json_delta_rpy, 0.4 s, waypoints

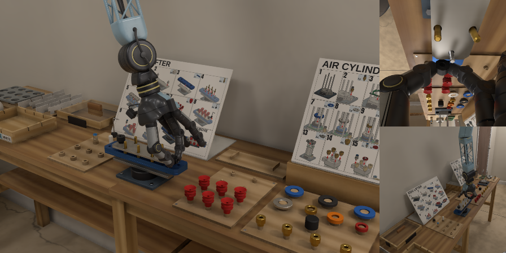R 589 -116 886, 5 -34 -94, 100 -3 6, 12, tips 0 -20 176, 30 103 174, 0 16 178, -30 95 176. Base. Camera -279 -722 1381, 79 50 -36, 53 -85 -1

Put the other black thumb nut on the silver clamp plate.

{"arm": {"position": {"x": -0.9, "y": -1.2, "z": 3.0}, "rotation": {"roll": 5.0, "pitch": -0.2, "yaw": 0.0}, "grip": 0.00, "thumb": {"thumb_x": 0.0, "thumb_y": 7.3, "thumb_z": -2.5}, "index": {"index_x": 0.0, "index_y": 5.0, "index_z": -3.4}, "middle": {"middle_x": 0.0, "middle_y": -10.0, "middle_z": -3.4}}}
